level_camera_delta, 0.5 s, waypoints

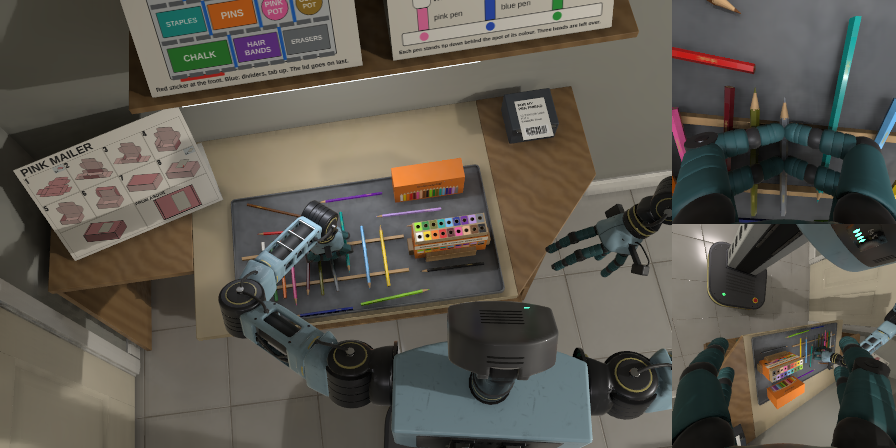R 332 1356 469, -57 80 -19, -81 -59 -7, 112, tips 19 -66 131, 19 66 131, -19 66 131, -19 -66 131. L -194 1722 638, 0 100 0, 98 0 20, 0, tips 19 7 108, 19 -7 108, -19 -7 108, -19 7 108. Base. Camera 1729, -10 92 38, 99 10 0

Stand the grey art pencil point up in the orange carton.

R500500500t500500500i500500500m500500500r500500500 L501476501t500497498i500505497m500505497r500495497 B500500500
